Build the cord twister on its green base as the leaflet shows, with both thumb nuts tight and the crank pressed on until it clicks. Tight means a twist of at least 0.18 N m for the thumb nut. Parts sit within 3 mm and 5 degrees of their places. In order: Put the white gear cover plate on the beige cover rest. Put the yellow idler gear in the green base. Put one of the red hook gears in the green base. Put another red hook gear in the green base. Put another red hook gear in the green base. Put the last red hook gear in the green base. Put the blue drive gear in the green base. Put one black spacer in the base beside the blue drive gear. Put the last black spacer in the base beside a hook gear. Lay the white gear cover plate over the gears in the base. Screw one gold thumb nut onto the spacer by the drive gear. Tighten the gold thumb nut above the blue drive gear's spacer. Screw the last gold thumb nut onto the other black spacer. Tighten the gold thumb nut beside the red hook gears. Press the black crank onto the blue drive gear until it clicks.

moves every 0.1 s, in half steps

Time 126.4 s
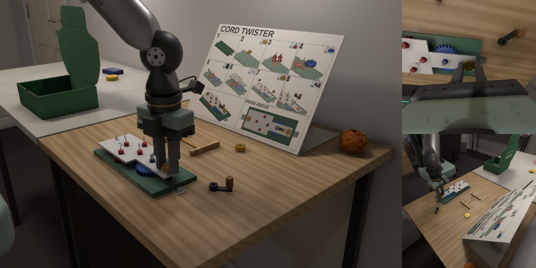C522 R482586415500600500578500437025e416467422

R500500500500536500500
hold
hold
R500500500500516500500
R500500500500526500500
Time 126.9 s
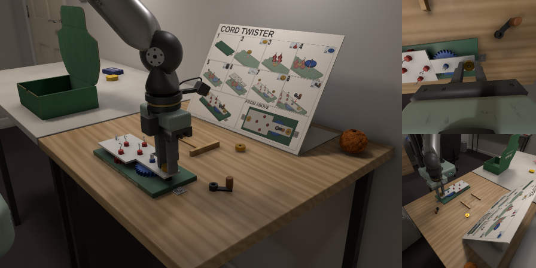C522 R482586415500600500563500422025e416467424

R500500500500518500500
R500500500500508500500
hold
hold
R500500500500510500500
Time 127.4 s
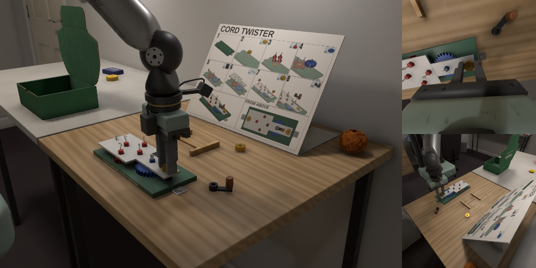C522 R482586415500600500554500416025e415468425

R500500500500518500500
R500500500500514500500
hold
hold
R500502500500502500514
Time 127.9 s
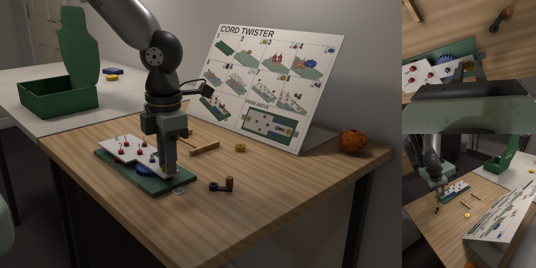C522 R482586415500600500547500412025e415468426

R500502500500502500510
R500500500
hold
R500498500
R500488500
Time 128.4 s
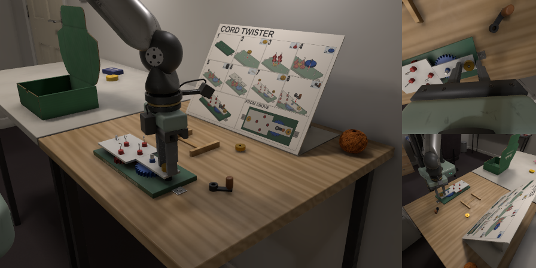C522 R482586415500600500546500411035e415468426

R500472500500496500509
R505458503500476500500
R511450510500454500500
R524458524500434500500
R536472537500420500500
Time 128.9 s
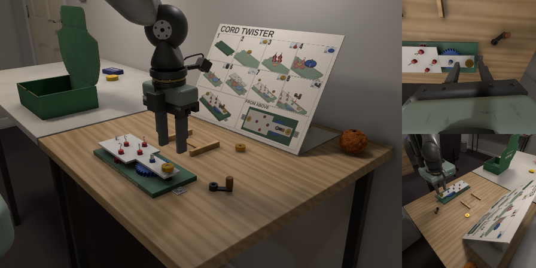C522 R486575419500600500577500437044e412464421

R542488542500414500500
R544496543500414500500
R546502543500416500500
R546506543500414500500
R545508541500414500500
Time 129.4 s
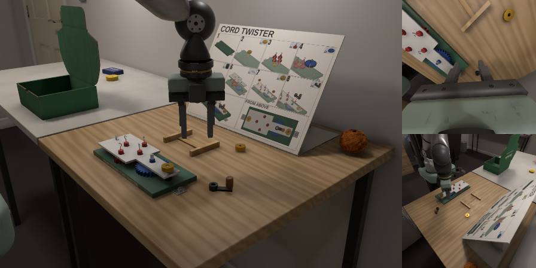C522 R499575431500600499599500515044e421469423

R546510543500414500500
R544512543500414500500
R544512543502414501500
R545512541503414499500
R544514543501414498500
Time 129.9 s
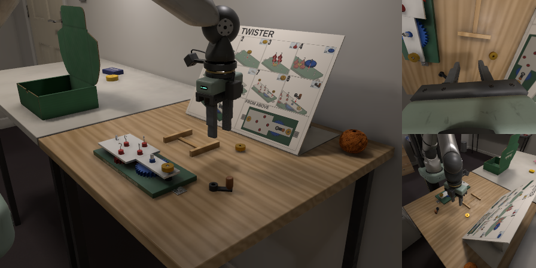C522 R511578443500600500555500583044e432476424

R544512543500414500500
R546512543500414500500
R543510540500420500500
R538506537501426498500
R529504527501446498500
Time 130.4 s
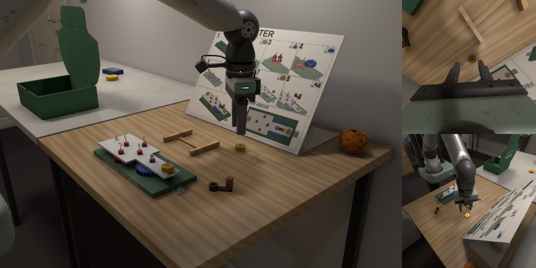C522 R522581454500600500483500599044e444486424

R518502517500466500500
R507500508502484501500
hold
R500500500500500500500
hold
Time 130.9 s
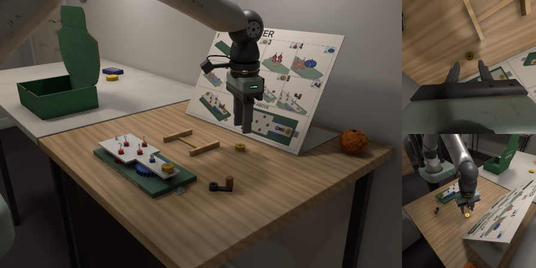C522 R524581456500600500472500596044e446488424

hold
R497514501
R497530501
R497540501
R496542498
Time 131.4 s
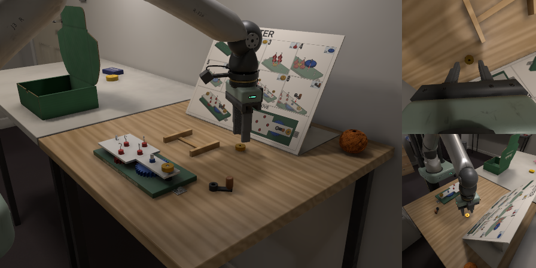C522 R523587456500600500472500596044e447490425

R498540499
R499532502
R499520502
R500512500
hold
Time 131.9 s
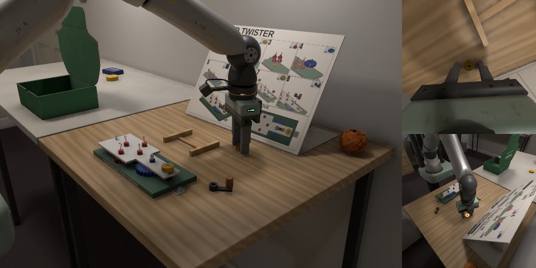C522 R523594456500600500472500596044e449493426

hold
R500500500500500500460
R500500500500500500460
R500500500500500500476
hold
R500498500
R500488500
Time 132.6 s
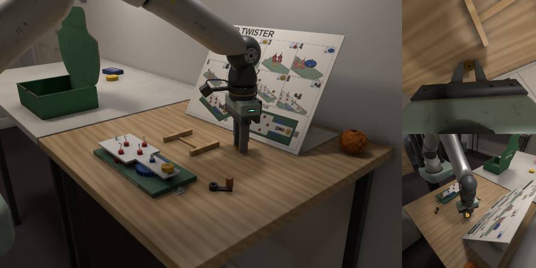C522 R523594456500600500472500596025e449493426

R500476500
R500464500
R499456502
R499460502
R500472500
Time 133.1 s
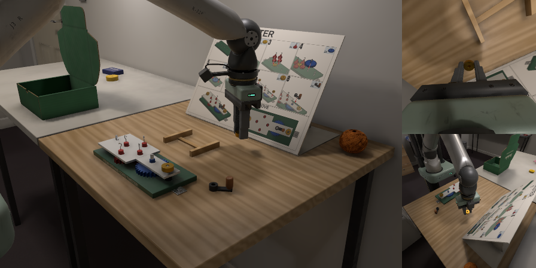C522 R523585456500600500472500596025e447489425

R500486500
hold
R500500500
hold
R498500499500498500500
R489500499500488500500
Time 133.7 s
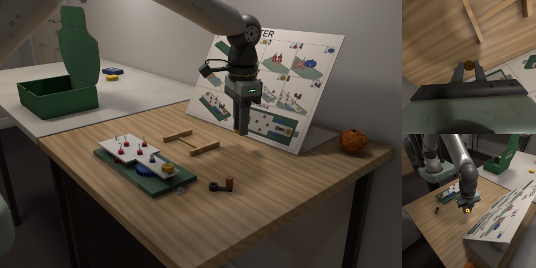C522 R523583456500600500472500596025e446488425

R478498501500472500500
R457498502500448500500
R438498500500428500500
R428496499500416500500
R425494500500412500500
